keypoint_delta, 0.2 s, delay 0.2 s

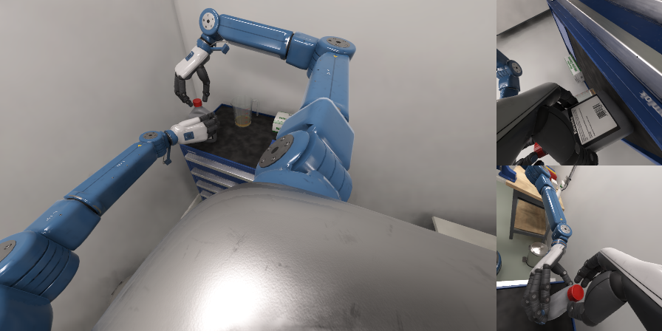R -230 373 708, -2 100 1, -88 -1 -48, 46, tips 22 32 176, 30 100 178, 6 100 178, -18 101 173, -39 104 155. L -232 499 702, 1 21 98, -100 -1 1, 110, tips 22 -2 177, 29 -133 179, 6 -133 178, -17 -133 173, -39 -131 154. Camera 605, 0 76 65, 100 0 0

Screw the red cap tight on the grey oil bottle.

R499502502481498518530500477t500499500m500500500r500500500l500500500 L500500500515500500485500500t501460498i500522501m501513499r500505500
